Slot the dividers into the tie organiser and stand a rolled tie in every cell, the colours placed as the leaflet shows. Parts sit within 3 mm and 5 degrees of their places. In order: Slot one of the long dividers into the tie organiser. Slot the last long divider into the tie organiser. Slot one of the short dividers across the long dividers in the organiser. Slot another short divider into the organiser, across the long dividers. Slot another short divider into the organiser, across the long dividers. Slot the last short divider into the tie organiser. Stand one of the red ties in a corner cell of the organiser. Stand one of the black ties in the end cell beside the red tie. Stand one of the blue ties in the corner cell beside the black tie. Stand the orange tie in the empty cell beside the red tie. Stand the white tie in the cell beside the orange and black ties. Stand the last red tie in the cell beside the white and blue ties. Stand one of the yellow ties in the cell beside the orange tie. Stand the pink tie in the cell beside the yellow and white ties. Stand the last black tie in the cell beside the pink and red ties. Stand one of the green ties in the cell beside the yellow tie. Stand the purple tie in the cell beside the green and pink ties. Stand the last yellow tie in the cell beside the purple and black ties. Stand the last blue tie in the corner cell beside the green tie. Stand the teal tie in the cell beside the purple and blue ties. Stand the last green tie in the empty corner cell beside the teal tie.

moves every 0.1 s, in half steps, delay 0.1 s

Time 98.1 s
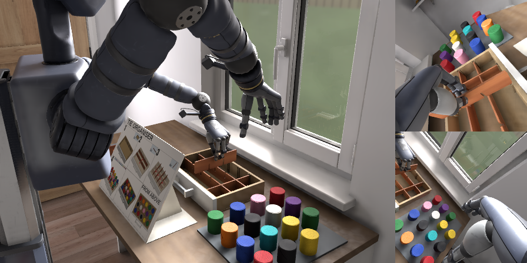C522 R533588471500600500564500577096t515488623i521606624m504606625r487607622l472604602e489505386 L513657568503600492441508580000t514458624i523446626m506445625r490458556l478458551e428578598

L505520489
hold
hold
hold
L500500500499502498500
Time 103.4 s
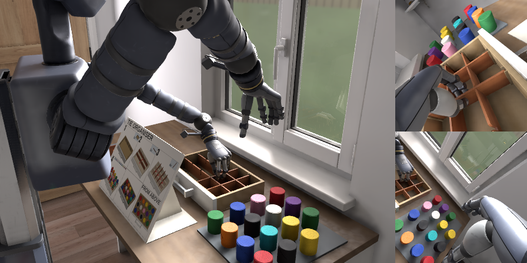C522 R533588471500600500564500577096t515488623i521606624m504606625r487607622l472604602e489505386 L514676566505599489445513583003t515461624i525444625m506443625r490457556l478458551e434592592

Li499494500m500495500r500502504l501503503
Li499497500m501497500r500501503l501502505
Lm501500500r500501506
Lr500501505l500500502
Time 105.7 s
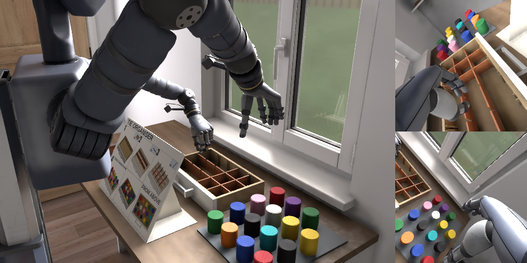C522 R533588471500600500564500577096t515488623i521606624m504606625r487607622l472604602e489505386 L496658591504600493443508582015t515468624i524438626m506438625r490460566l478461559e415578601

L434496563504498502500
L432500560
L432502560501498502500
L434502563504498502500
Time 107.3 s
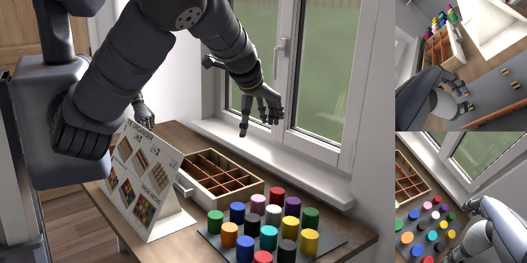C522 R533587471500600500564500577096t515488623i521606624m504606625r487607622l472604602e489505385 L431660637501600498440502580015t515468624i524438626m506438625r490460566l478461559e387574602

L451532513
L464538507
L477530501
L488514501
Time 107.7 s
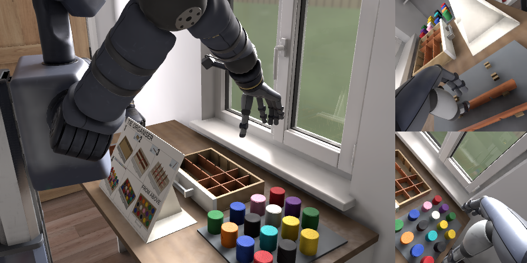C522 R533588471500600500564500577096t515488623i521606624m504606625r487607622l472604602e489505385 L421668640501600498440503580015t515468624i524438626m506438625r490460566l478461559e388578601

hold
hold
hold
L502504499
L502510499
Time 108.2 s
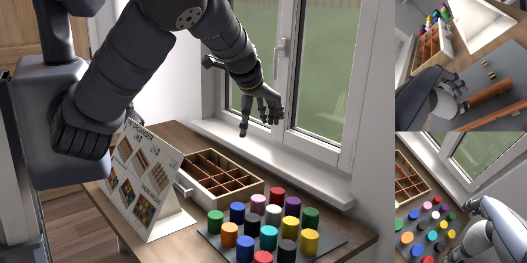C522 R533588471500600500564500577096t515488623i521606624m504606625r487607622l472604602e489505386 L421669640501600498440502580015t515468624i524438626m506438625r490460566l478461559e388579601

L500516500
L500518500
L502520499
L502520499
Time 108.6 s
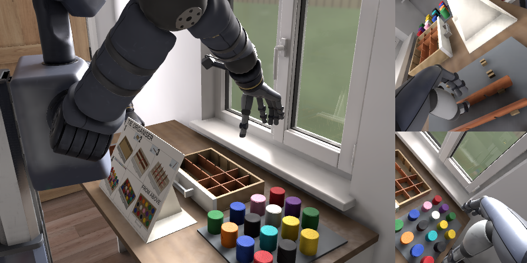C522 R533588471500600500564500577096t515488623i521606624m504606625r487607622l472604602e489505386 L421672640501600498440502580015t515468624i524438626m506438625r490460566l478461559e390582601

L500516500
L500510500e499514496
L499506498e495508496
Le497502499
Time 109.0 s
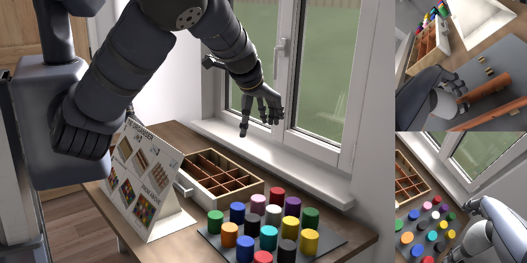C522 R533588471500600500564500577096t515488623i521606624m504606625r487607622l472604602e489505386 L421675640501600498440502580015t515468624i524438626m506438625r490460566l478461559e392585600

hold
hold
Lt500497500i500505500m500505500
Lt500496500
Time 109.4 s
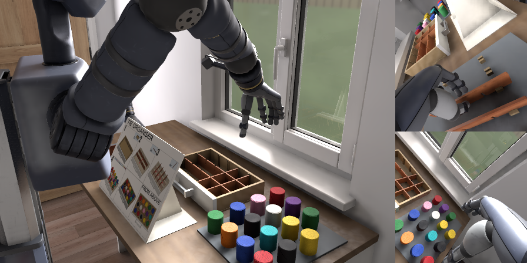C522 R533588471500600500564500577096t515488623i521606624m504606625r487607622l472604602e488505385 L421676640501600498440502580015t515468624i524438626m506438625r490460566l478461559e391586600

Li500506500m500506500
Lt500496501i500506500m500506500
Li500506500m500506500
Lt500495500i499505500m500505500
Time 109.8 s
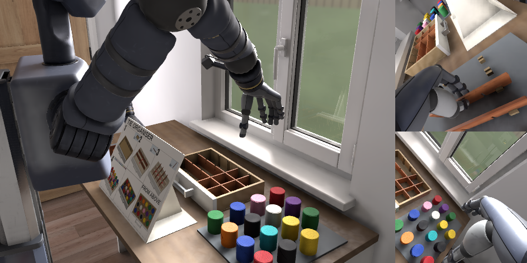C522 R533587471500600500564500577096t515488623i521606624m504606625r487607622l472604602e488505385 L421676640501600498440502580003t515464625i524446626m507446626r490460566l478461559e391586600

Lt501491497i499505498m499504498r500500499
Lt503475489i497511494m499511493r500500497l501499498
Lt506462479i495518490m498518488
Lt506460476i494519490m498520487r500500497l501499497
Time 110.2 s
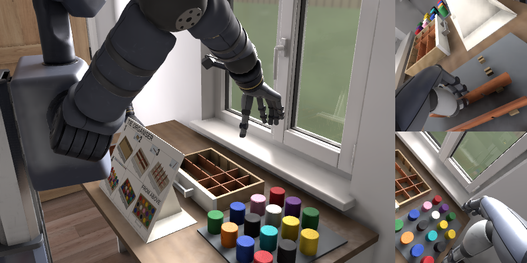C522 R533588471500600500564500577096t515488623i521606624m504606625r487607622l472604602e488505385 L421676640501600498440502580000t515461624i524448625m507447625r490460564l479460558e391586600

Li494521490m497521487r500500497
Lr500500497l500500498
Lr500500497l500500498
Li494521489r500500497l500500498
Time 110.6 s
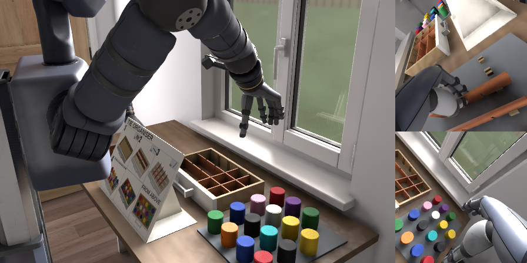C522 R533588471500600500564500577096t515488623i521606624m504606625r487607622l472604602e488505385 L421676640501600498440502580000t514460624i524448626m506447625r490460561l479460555e391586600

hold
Lr500499498l500499498
hold
L500498500
L500490500r499499498l500499499
L500480500
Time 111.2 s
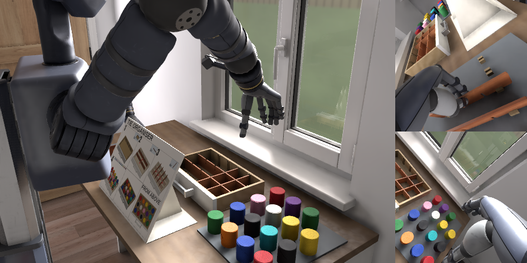C522 R533588471500600500564500577096t515488623i521606624m504606625r487607622l472604602e488505385 L421675639501600498440502580000t514460624i524448626m506447625r491459558l479459552e391586600

L498476501
L500474500r500498499
L502466499
L505456497
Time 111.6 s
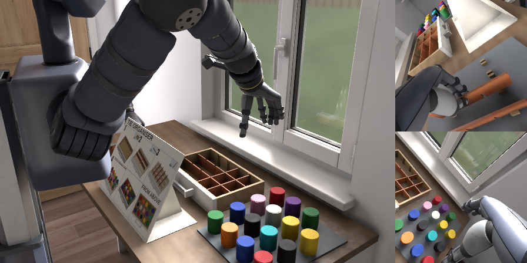C522 R533588471500600500564500577096t515488623i521606624m504606625r487607622l472604602e488505385 L421671640501600498440502580000t514460624i524449626m506447625r490458556l478458551e388581601

L516450494
L528452491
L545462484
L560474479
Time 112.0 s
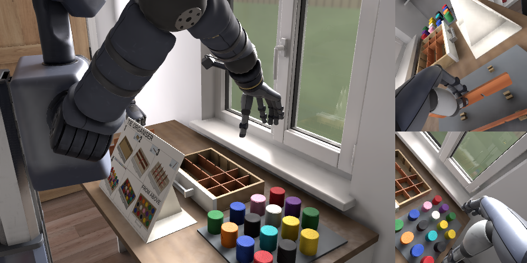C522 R532587471500600500564500577096t515488623i521606624m504606625r487607622l472604602e489505385 L424661639501600498440502580000t514460624i524449626m506447625r490457556l478458551e383575601

L574484477499500498500
L583490476
L583492476497500499500
L583492476
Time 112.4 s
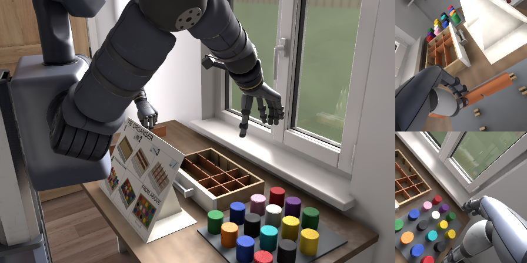C522 R533588471500600500564500577096t515488623i521606624m504606625r487607622l472604602e488505385 L440657634501600498440503580000t514460624i524449626m506447625r490457556l478458551e385575601

L581492474
L580490473499500498500
L580490468
L578492462499500498500
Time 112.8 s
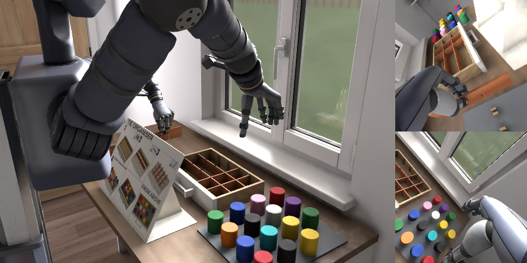C522 R533588471500600500564500577096t515488623i521606624m504606625r487607622l472604602e488505385 L458655628502600496440504580000t514460624i524449626m506447625r490457556l478458551e394578602

L574494455
L569498449497500499500
L566498444
L562498442496500498500
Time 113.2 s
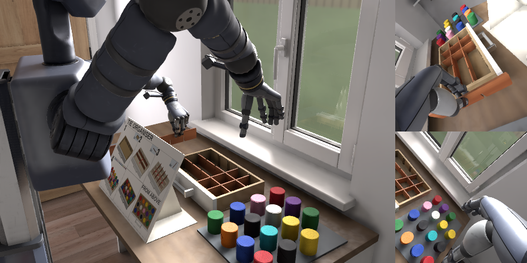C522 R533588471500600500564500577096t515488623i521606624m504606625r487607622l472604602e488505385 L475654618502600495441505580000t514460624i524449626m506447625r490457556l478458551e401580602

L558500439
L555504439497500499500e529504497
L554504437e529502497
L554504433499500498500e528506495
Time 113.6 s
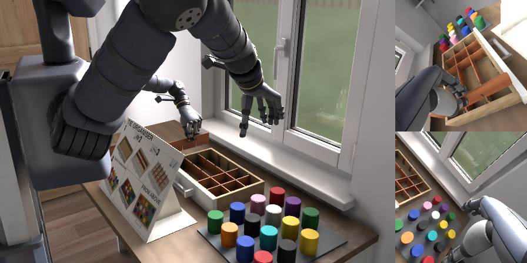C522 R533587471500600500564500577096t515488623i521606624m504606625r487607622l472604602e489505385 L488654605502600493441507580000t514460624i524449626m506447625r490457556l478458551e407582602

L550504431e527508494
L547506430e529508493
L543510435e529510493
L535516445e527512494
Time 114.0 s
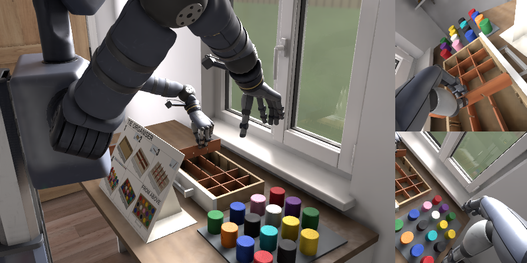C522 R533588471500600500564500577096t515488623i521606624m504606625r487607622l472604602e489504386 L499655590503600492441508580000t514460624i524449626m506447625r490457556l478458551e414583600

L524524460e522514493
L512530475e516514492
L505520489e509510496
hold
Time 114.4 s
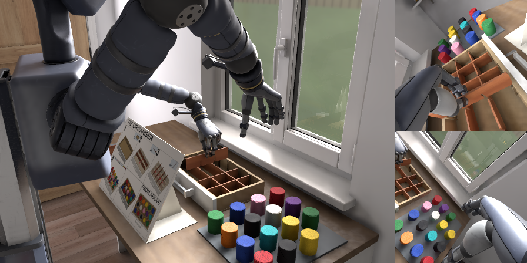C522 R533587471500600500564500577096t515488623i521606624m504606625r487607622l472604602e489504386 L505660580503600492441508580000t514460624i524449626m506447625r490457556l478458551e419586599

hold
L500498500
hold
hold
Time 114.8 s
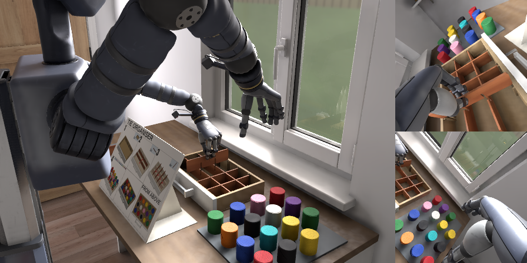C522 R533587471500600500564500577096t515488623i521606624m504606625r487607622l472604602e489505386 L505661580503600492441508580000t514460624i524449626m506447625r490457556l478458551e419587599

L503500501500502500500
L503502501
L504502499501504497500
hold
L499498498500500500500
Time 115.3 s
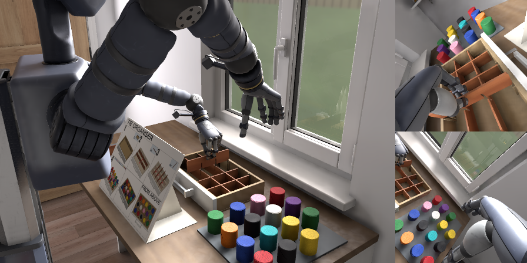C522 R533588471500600500564500577096t515488623i521606624m504606625r487607622l472604602e489505386 L506661580504600492442508581000t514460624i524449626m506447625r490457556l478458551e420587598

L499498498
hold
hold
L500500500
L499502498
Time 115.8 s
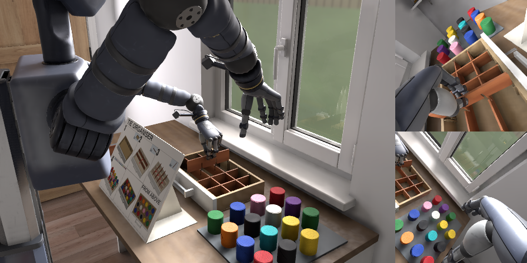C522 R533588471500600500564500577096t515488623i521606624m504606625r487607622l472604602e489505386 L506661580504600492442508581000t514460624i524449626m506447625r490457556l478458551e420587598

hold
L498502501
L498504501
L500508500
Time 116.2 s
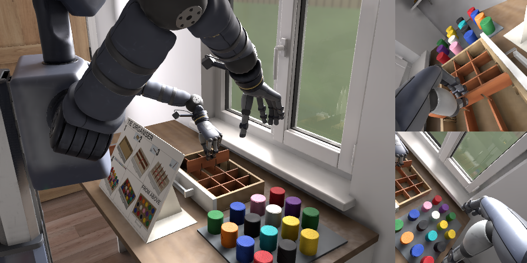C522 R533588471500600500564500577096t515488623i521606624m504606625r487607622l472604602e489505386 L506662580504600492442508581000t514460624i524449626m506447625r490457556l478458551e420587598

L499510498
L499512498
L499514498t507462478m498522486
L500514500
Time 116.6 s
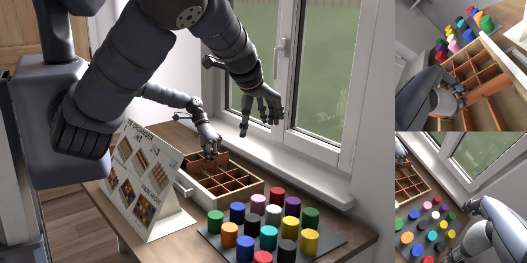C522 R533588471500600500564500577096t515488623i521606624m504606625r487607622l472604602e489505386 L506664580504600492442509581000t514460624i524449626m506447625r490457556l478458551e420588598

L500512500
L500512500
L500514500
L500514500
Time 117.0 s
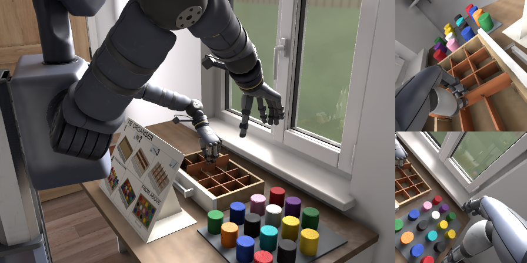C522 R533588471500600500564500577096t515488623i521606624m504606625r487607622l472604602e489505386 L506667580504600492442509581000t514460624i524449625m506447625r490457556l478458551e421590597

L500514500
L499512498
L499510498
L500508500
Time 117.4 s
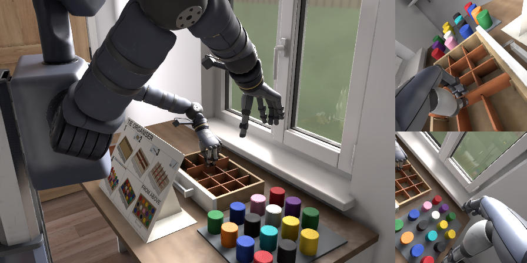C522 R533588471500600500564500577096t515488623i521606624m504606625r487607622l472604602e489505386 L506670580504600492442508581000t514460624i524449625m506447625r490457556l478458551e422592596

hold
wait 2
L500502500
L500504500
L500508500
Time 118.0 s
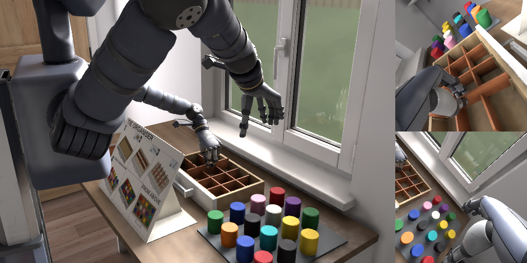C522 R533588471500600500564500577096t515488623i521606624m504606625r487607622l472604602e489505386 L506671580504600492442508581000t514460624i524449625m506447625r490457556l478458551e422592596

L500510500
L500510500
L501510502
L500510500
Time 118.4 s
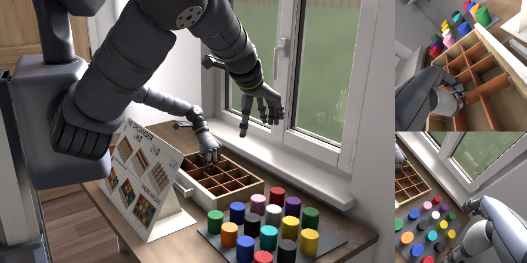C522 R533588471500600500564500577096t515488623i521606624m504606625r487607622l472604602e489505386 L506673580504600492442509581000t514460624i524449625m506447625r490457556l478458551e423594595

L500510500
L500508500
L500506500
hold
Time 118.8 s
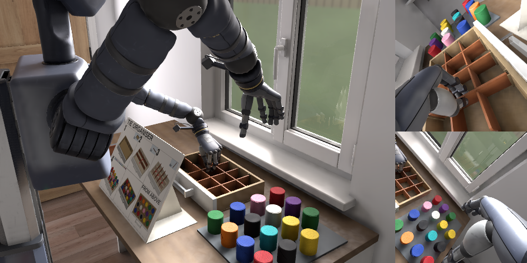C522 R533588471500600500564500577096t515488623i521606624m504606625r487607622l472604602e489505386 L506675580504600492442509581000t514460624i524449625m506447625r490457556l478458551e423595595

hold
Lt505470485i495516492m499517490
Lt501489497i498506498m500506497
Lt500501500i499499500m500499500
Lt500501500i499498500m500498500
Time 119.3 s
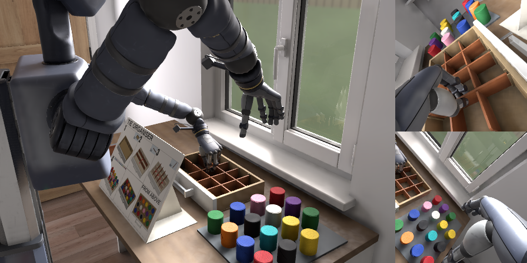C522 R533588471500600500564500577096t515488623i521606624m504606625r487607622l472604602e489505386 L506676580504600492442509581000t514461624i525449625m506447625r490457556l478458551e424595595

L500502500t500502500i500497500m500497500
Lt500503500i500496500m500496500
Lt501508500i500490500m500492500r500502504l501502503
Lt501505500i500492500m500494500l500501503
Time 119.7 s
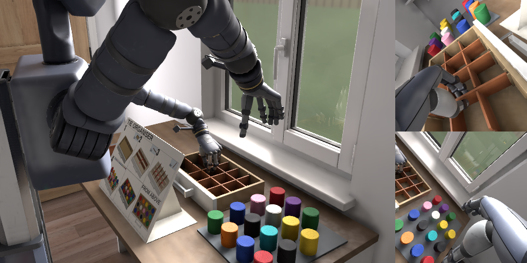C522 R533588471500600500564500577096t515488623i521606624m504606625r487607622l472604602e489505386 L506676580504600492442508581005t514464624i524445626m506444626r490457556l478458551e424595595

Lr500502507l500502505
Lr500500504l500501503
Li499500500r500500504l500500503
Ll500500502
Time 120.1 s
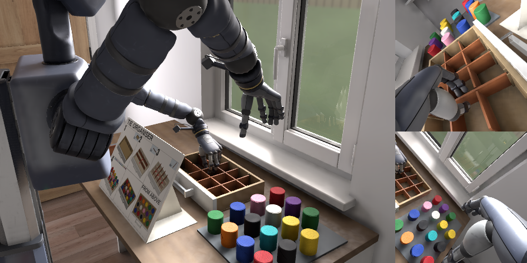C522 R533588471500600500564500577096t515488623i521606624m504606625r487607622l472604602e489505386 L506676580504600492442508581017t515469624i524437626m506438626r490459563l478460556e424595595

Lr500500502
Lr500501502l501501502
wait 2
L498478501
L496456505e490470514
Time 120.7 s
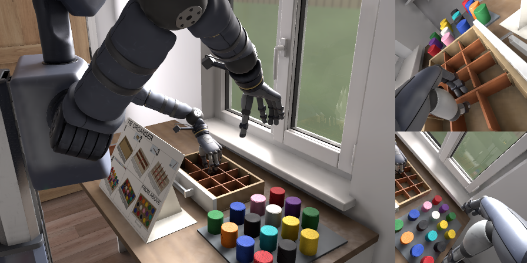C522 R533588471500600500564500577096t515488623i521606624m504606625r487607622l472604602e489505386 L506676580504600492442508581017t515469624i523437626m506438626r490460566l479461559e424595595

L490446514
L483446521501500502500
L475450534504500502500
L467456544504498502500
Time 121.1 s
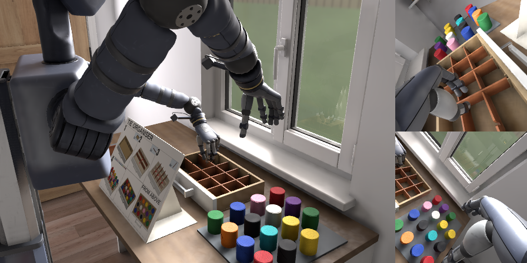C522 R533588471500600500564500577096t515488623i521606624m504606625r487607622l472604602e489505386 L503664584503600493442507581017t515469624i523437626m506438626r490460566l479461560e419589598

L458466552
L451474557501498502500
L447482557504498502500
L443486555
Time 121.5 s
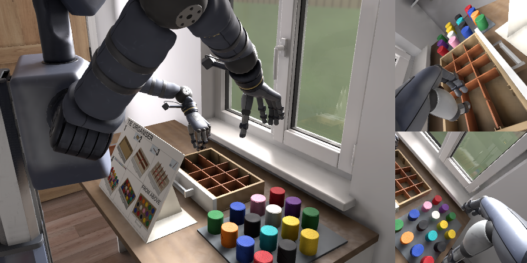C522 R533588471500600500564500577096t515488623i521606624m504606625r487607622l472604602e489505386 L493657596502600496441505580017t515469624i523437626m506438626r490460566l479461560e411584601

L440490555501500502500e463480506
L440494557501500502500
L441496559503498501500
L440496557504498502500
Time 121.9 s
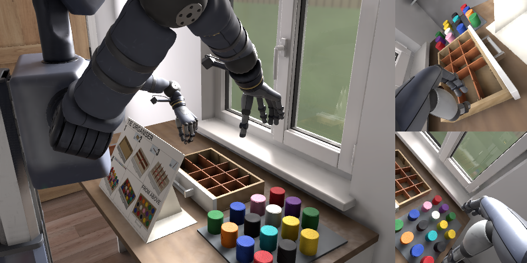C522 R533588471500600500564500577096t515488623i521606624m504606625r487607622l472604602e489504386 L480655608501600497440503580017t515469624i523437626m506438626r490460566l479461560e402580602

L440494555
L439494553501500502500
L435496551
L431496548501498502500
